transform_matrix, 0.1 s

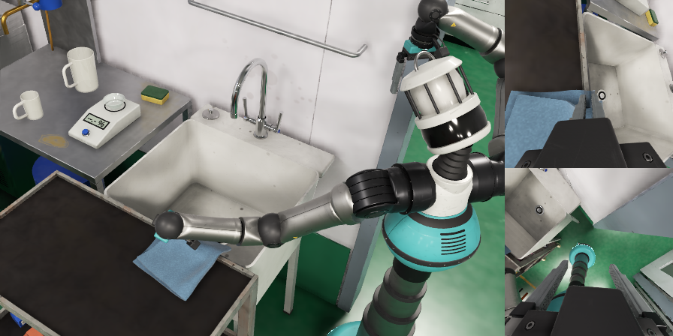R 334 -61 1287, 0 0 -100, 0 -100 0, 80. L 284 630 922, 64 0 -77, 60 -62 50, 10. Camera -708 677 2072, 70 -21 -68, -24 -97 4
right matrix: 1.000 -0.001 0.001 0.334 -0.001 -1.000 0.001 -0.061 0.001 -0.001 -1.000 1.287; gripper: 0.080
left matrix: 0.474 0.605 0.640 0.284 0.787 -0.617 -0.001 0.630 0.394 0.504 -0.768 0.922; gripper: 0.010

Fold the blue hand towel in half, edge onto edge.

left matrix: 0.474 0.604 0.640 0.285 0.787 -0.616 -0.002 0.630 0.394 0.505 -0.768 0.923; gripper: 0.015
